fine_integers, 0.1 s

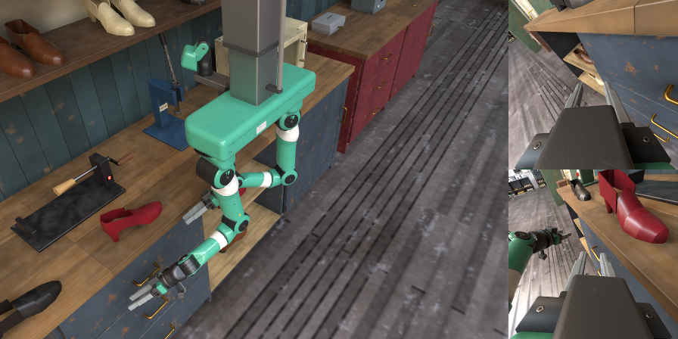R 177 196 941, 31 86 -40, 86 -43 -27, 26. L 138 534 828, 48 75 -46, 70 -64 -32, 40. Base. Camera -680 920 2139, 45 -61 -65, -80 -59 0
17697,19632,94051,-19095,-9543,-10157,2603,13765,53439,82844,-21265,-6977,-10555,4000,0,0,0

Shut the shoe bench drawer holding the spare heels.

done
